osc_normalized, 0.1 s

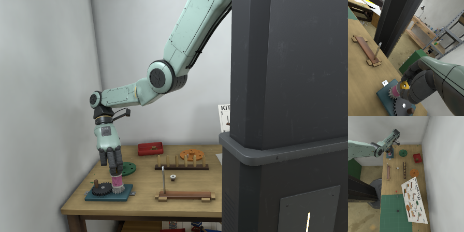R 380 337 872, 0 0 -100, -100 -3 0, 20, tips 18 37 148, 31 77 150, 7 76 149, -13 49 75. Base. Camera -502 328 1321, 93 -24 -29, -26 -96 -5

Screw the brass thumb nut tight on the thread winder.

[-0.003, -0.002, -0.002, -0.003, -0.006, -0.280, 0.91, 0.001, 0.011, -0.006, 0.000, -0.007, -0.003, -0.003, -0.009, -0.003, 0.000, 0.003, -0.011, 0.000, 0.000, 0.000]
